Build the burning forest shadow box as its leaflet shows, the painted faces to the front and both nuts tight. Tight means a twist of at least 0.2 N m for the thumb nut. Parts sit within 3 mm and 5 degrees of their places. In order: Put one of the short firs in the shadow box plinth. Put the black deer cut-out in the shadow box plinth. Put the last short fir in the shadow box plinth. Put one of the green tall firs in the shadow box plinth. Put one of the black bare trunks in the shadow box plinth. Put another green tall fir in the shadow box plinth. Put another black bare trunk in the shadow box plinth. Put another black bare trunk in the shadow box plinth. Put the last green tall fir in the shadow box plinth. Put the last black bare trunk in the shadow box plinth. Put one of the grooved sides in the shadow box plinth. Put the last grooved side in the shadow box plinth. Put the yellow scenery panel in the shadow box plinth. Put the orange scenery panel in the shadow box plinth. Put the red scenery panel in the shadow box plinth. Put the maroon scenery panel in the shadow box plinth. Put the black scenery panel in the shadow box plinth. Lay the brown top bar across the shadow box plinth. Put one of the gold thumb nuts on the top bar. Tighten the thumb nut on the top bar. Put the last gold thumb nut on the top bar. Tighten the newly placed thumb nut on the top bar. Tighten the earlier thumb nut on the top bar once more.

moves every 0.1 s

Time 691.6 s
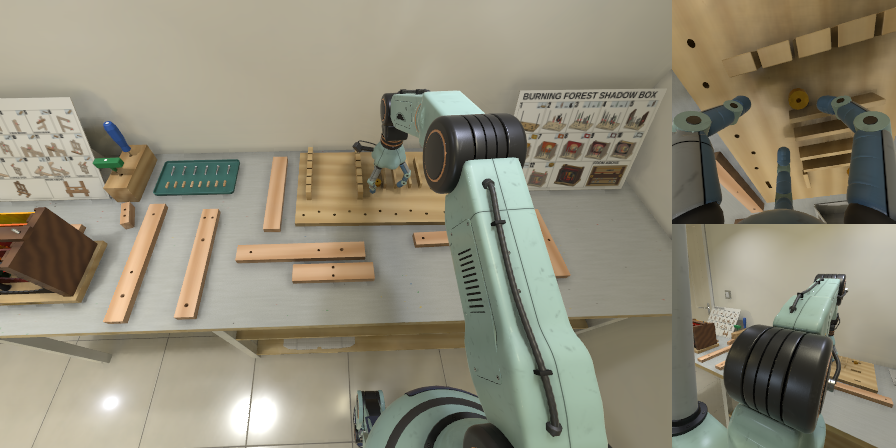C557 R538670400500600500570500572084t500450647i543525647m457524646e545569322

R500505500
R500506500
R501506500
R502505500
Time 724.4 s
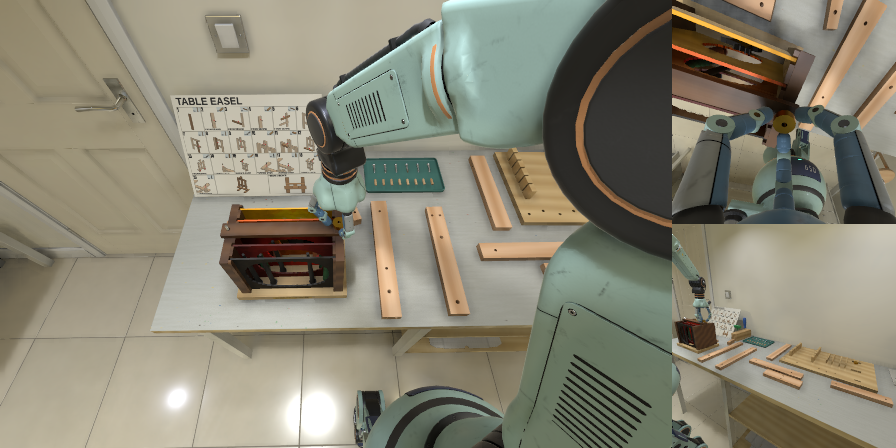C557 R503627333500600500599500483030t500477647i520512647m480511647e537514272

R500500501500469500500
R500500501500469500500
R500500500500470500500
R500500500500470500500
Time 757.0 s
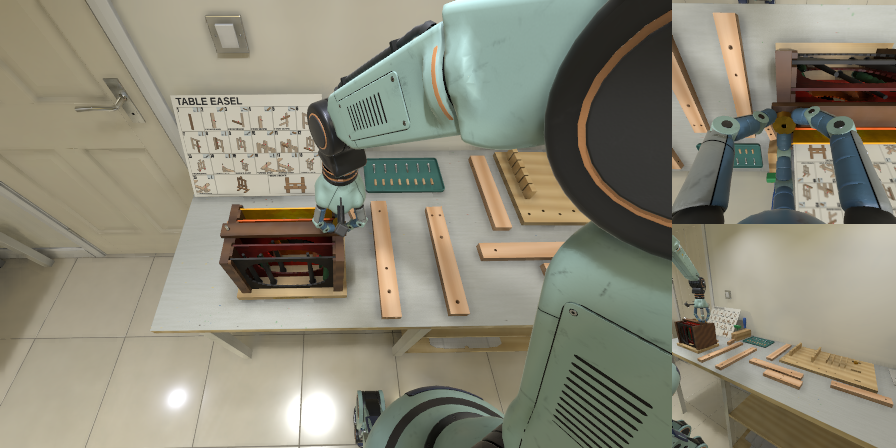C557 R502628333500600501413500549021t500482647i516509646m484509647e537514272

R500500500500532500500
R500500500500539500500
R500500500500540500500
R500500500500540500500
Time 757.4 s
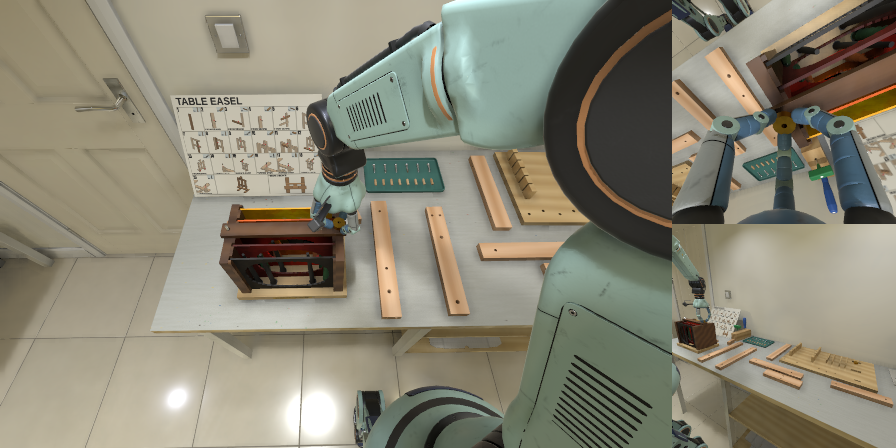C557 R502628333500600501445500583021t500482647i517509646m484510647e537514272

R500500500500539500500
R500500500500540500500
R500500500500540500500
R500500501500540500500
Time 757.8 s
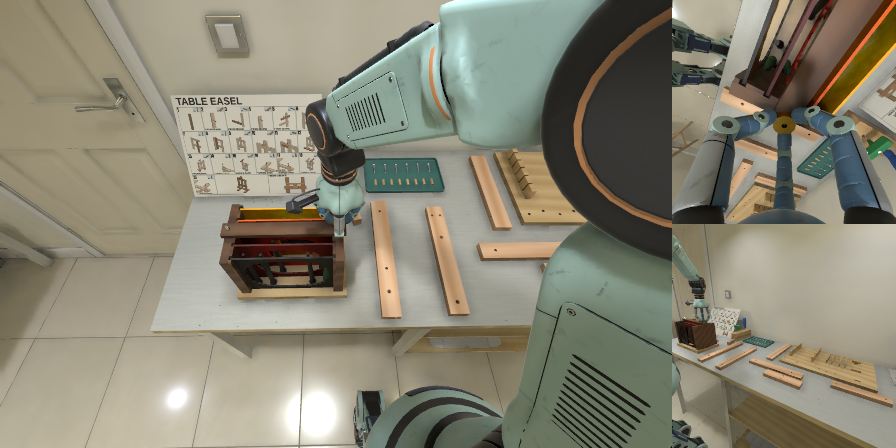C557 R502628333501600500508500600021t500482647i517509646m484510647e537514272

R500500501500540501500t500507497i491497496m508494496
R500500500500539501500
R500500500500540500500
R500500500500540500500
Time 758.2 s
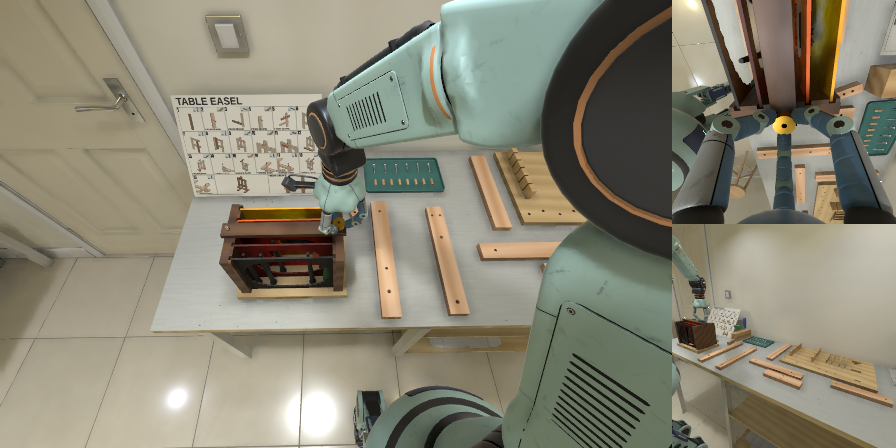C557 R502628333500600500563500578021t500482647i517509646m484510647e537514272

R500500500500540500500
R500500500500540500500
R500500500500540500500
R500500500500539500500
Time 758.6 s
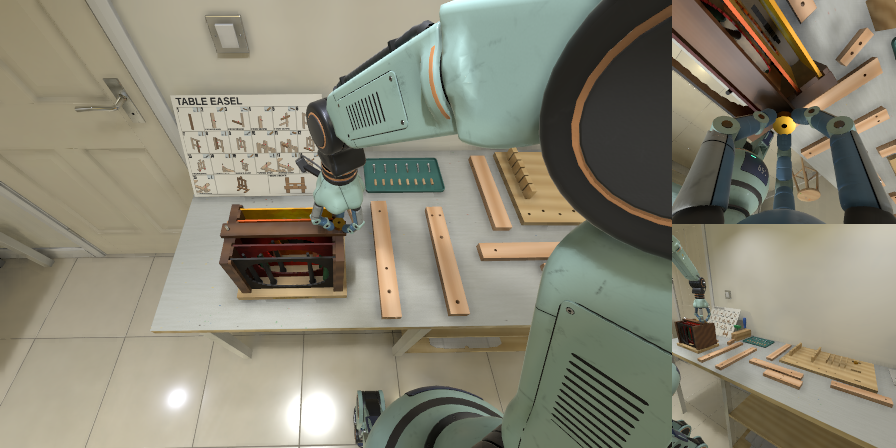C557 R503628333500600500596500529021t500482647i517509646m484510647e537514272

R500500500500540500500
R500500500500540500500
R500500500500539500500
R500500500500536500500
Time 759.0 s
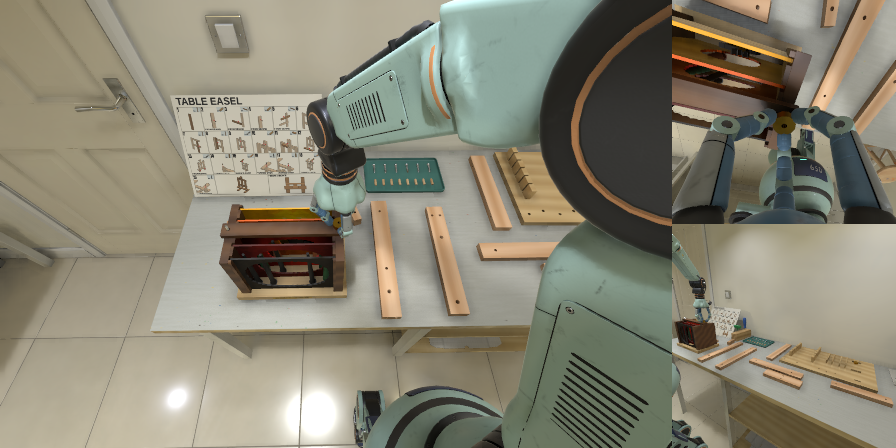C557 R502628333500600500595500470021t500482647i517509646m484510647e537514272

R500500500500522500500
hold
hold
R500500500500500500500i491498496m507493496
